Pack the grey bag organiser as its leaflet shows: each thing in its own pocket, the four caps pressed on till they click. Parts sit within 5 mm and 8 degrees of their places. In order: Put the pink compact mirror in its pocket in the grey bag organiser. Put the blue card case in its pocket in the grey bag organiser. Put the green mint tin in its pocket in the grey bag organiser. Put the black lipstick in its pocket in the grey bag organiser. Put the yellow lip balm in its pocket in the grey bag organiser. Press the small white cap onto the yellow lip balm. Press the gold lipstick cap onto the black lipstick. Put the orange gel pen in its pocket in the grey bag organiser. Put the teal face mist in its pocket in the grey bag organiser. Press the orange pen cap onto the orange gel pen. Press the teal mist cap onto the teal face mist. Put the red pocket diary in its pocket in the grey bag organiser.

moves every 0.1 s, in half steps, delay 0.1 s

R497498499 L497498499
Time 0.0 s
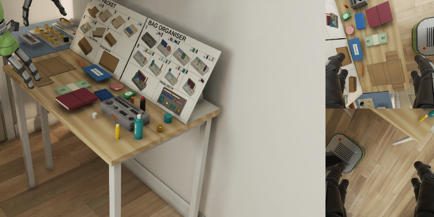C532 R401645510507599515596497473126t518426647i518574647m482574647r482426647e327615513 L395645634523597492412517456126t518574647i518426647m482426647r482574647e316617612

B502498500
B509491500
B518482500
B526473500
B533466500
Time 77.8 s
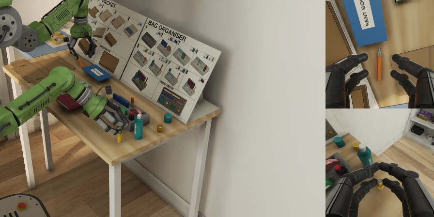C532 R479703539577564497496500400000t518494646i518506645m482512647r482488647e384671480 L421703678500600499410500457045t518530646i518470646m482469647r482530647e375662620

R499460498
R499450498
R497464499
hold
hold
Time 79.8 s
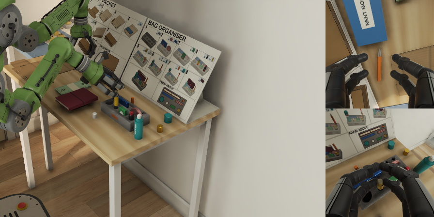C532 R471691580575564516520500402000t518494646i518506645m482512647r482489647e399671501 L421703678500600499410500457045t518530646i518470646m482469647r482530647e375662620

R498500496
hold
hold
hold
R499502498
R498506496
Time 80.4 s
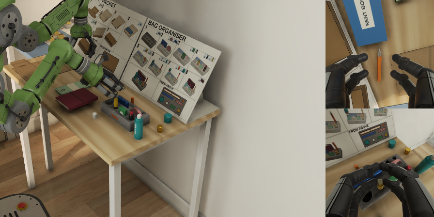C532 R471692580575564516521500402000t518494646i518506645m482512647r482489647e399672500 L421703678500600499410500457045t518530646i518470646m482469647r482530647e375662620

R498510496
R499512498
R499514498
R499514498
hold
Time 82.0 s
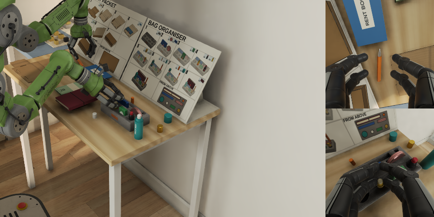C532 R471702580575564516521500402000t518493645i518506645m482512647r482488647e398674498 L421703678500600499410500457045t518530646i518470646m482469647r482530647e375662620

Rt500488502i500514502m500508500r500492500
Rm500508500r500492500
Rm500504500r500496500
Rm500501500r500499500
R499492498m500499500
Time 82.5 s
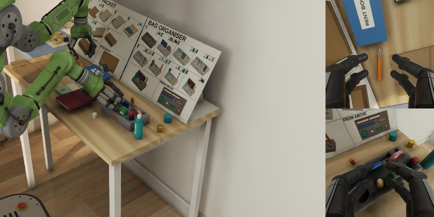C532 R471703580575564516521500402023t518481647i518519647m482520646r482480646e398674498 L421703678500600499410500457045t518530646i518470646m482469647r482530647e375662620

R499474498
R494460496499496498500t500498500i500502500m500501500r500499500
R482464493499486498500m500502500
R468476487500476500500
R454488483500468500500r500499500
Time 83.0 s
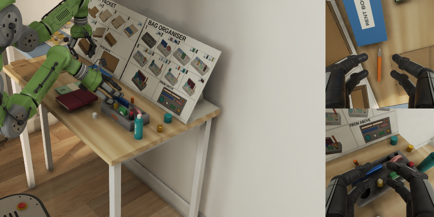C532 R469696579574564521527500404026t518479647i518521647m482521646r482479646e397673496 L421703678500600499410500457045t518530646i518470646m482469647r482530647e375662620

R441496479499466498500
R436506477499466498500
R437514479502466499500
R442522481502466499500
R451526486500468500500
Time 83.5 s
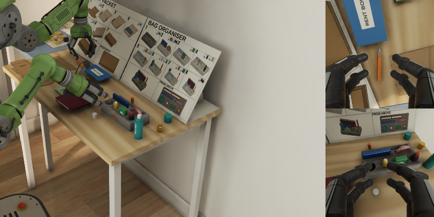C532 R453697575565563542555500416027t518479647i518521647m482522646r482479647e392670478 L421703677500600499410500457045t518530646i518470646m482469647r482530647e375662620

R470526491500474500500
R486522497500484500500
R496512500500492500500
hold
hold
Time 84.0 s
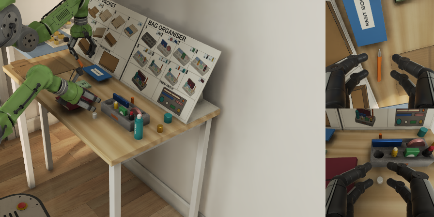C532 R448702574557563552568499426027t518479647i518521647m482522646r482479647e389668468 L421703678500600499410500457045t518530646i518470646m482469647r482530647e375662620

R503518503503502501500
R509534507
R512540508503502501500
R509536507
R505528507
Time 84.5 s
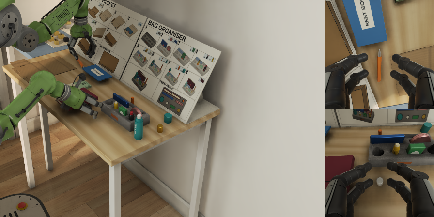C532 R450709576557563552567501426027t518479647i518521647m482522646r482479647e389670470 L421703677500600499410500457045t518530646i518470646m482469647r482530647e375662620

R504520505t500504500i500497500m500498500r500503500
R503512501t500506500i500495500m500495500r500505500
R502506499t500506500i500495500
R499502498t500506500i500494500m500495500r500505500
Rt500506500i500494500m500495500r500505500
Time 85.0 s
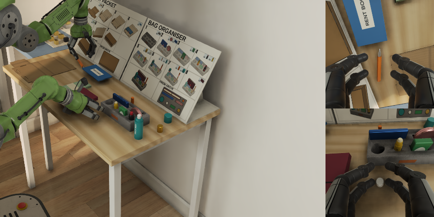C532 R451713577557563552567501426016t518485647i518517647m482517646r482483647e389671472 L421703677500600499410500457045t518530646i518470646m482469647r482530647e375662620

Rt500506500i500494500m500495500r500505500
Rt500506500i500494500m500498500r500502500
Rt500506500i500494500m500501500r500500499
Ri500494500
Rt500502499i500498499m500496499r500504499
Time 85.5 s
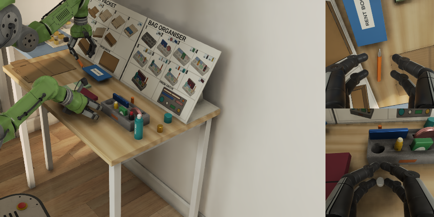C532 R451713577557563552567501426000t518494647i518509647m482516647r482485647e389671472 L421703678500600499410500457045t518530646i518470646m482469647r482530647e375662620

Rt500504497i500493496m500490497r500509498
Rt500507496i500490494m500487495r500512496
R500498500t500506497i500491496
R500490500m500489496
R499478498
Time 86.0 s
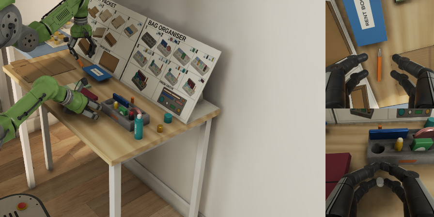C532 R451713577557563552567501426000t518495646i518507646m482514646r482487647e389671472 L421703678500600499410500457045t518530646i518470646m482469647r482530647e375662620

R497460499
R497450499
R499464498
hold
hold
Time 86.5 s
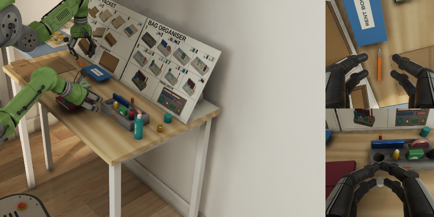C532 R451704577557563552567501426000t518495646i518507646m482514647r482487646e389670472 L421703677500600499410500457045t518530646i518470646m482469647r482530647e375662620

hold
R502490499500508500500
R507482501500518500500
R517476504499528498500
R525474507499534498500
R531474506500536500500
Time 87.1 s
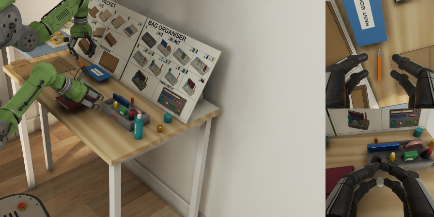C532 R453701577563563545558500419000t518495646i518507646m482514647r482487646e391671475 L421703677500600499410500457045t518530646i518470646m482469647r482530647e375662620

R535474507500536500500
R535476507500536500500
R535478507500536500500
R535482507499536498500
R535486507499536498500
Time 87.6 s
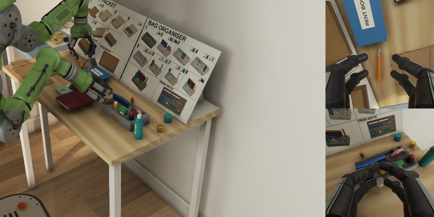C532 R462695579574563523530501404000t518495646i518507646m482514647r482487646e396672491 L421703678500600499410500457045t518530646i518470646m482469647r482530647e375662620

R534490507500536500500
R528496505500534500500
R519502503500528500500
R511506500500520500500
R504506498500510500500
